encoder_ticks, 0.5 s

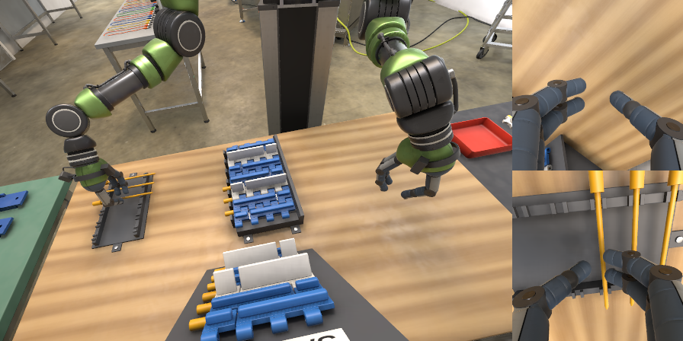R joints 34 12 71 31 -65 117, 506 -453 51, -8 -3 -100, -93 -35 8, 13, tips 0 -15 146, 12 14 146, -12 14 146. L joints 0 -7 105 -30 -81 -119, 444 265 122, -4 -8 -100, 49 87 -9, 25, tips 0 22 145, 12 -20 146, -12 -21 147. Torso joints 793. Base. Camera 791 58 576, -61 -20 -77, -19 98 -10
2431,2186,2860,2405,1312,3378,13,0,-15,146,12,14,146,-12,14,146,2049,1969,3246,1702,1130,691,25,0,22,145,12,-20,146,-12,-21,147,793,0,0,2048

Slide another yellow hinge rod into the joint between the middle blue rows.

2465,2241,2747,2427,1345,3311,13,0,-15,145,12,14,146,-12,14,147,2049,1969,3246,1702,1130,691,25,0,22,145,12,-20,146,-12,-21,147,793,0,0,2048
